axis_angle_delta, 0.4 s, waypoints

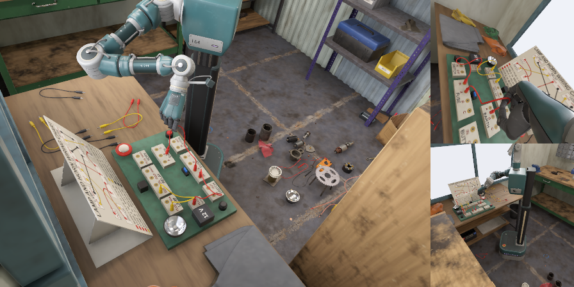R 429 -3 960, 1 0 -100, 100 -3 1, 0, tips 17 42 107, 20 51 108, 6 45 63, -10 43 56, -22 42 51. Base. Camera 1211 182 1791, -67 -3 -74, -19 97 14

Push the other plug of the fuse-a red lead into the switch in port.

position: 0.0 0.0 0.1; rotation: -0.80 0.59 0.11 0.1; thumb: 0.2 1.1 -0.7; index: 0.1 -1.1 -0.7; middle: 0.0 0.0 0.0; ring: 0.0 0.0 0.0; little: 0.1 0.0 0.0
